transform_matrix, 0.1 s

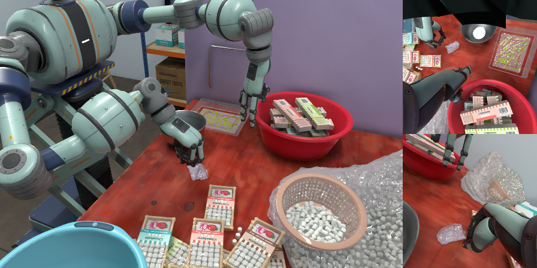R 535 -151 57, 0 0 -100, 100 -5 0, 0, tips 14 28 125, 19 34 103, 5 49 116, -10 32 70. L 691 62 185, 49 56 -67, 38 56 74, 0, tips 55 -103 75, 27 -144 97, 5 -41 64, -18 -145 97. Camera 816 -736 575, -32 77 -55, 92 39 0
right matrix: 0.048 0.999 -0.003 0.535 0.999 -0.048 0.001 -0.151 0.001 -0.003 -1.000 0.057; gripper: 0.000; thumb: 0.014 0.028 0.125; index: 0.019 0.034 0.103; middle: 0.005 0.049 0.116; ring: -0.010 0.032 0.070
left matrix: -0.786 0.375 0.492 0.691 0.615 0.558 0.557 0.062 -0.065 0.740 -0.669 0.185; gripper: 0.000; thumb: 0.055 -0.103 0.075; index: 0.027 -0.144 0.097; middle: 0.005 -0.041 0.064; ring: -0.018 -0.145 0.097

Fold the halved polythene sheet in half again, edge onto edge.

right matrix: 0.065 0.998 -0.004 0.535 0.998 -0.065 0.001 -0.147 0.001 -0.004 -1.000 0.056; thumb: 0.015 0.031 0.124; index: 0.020 0.030 0.098; middle: 0.005 0.052 0.120; ring: -0.010 0.032 0.069
left index: 0.027 -0.143 0.097; ring: -0.018 -0.144 0.097
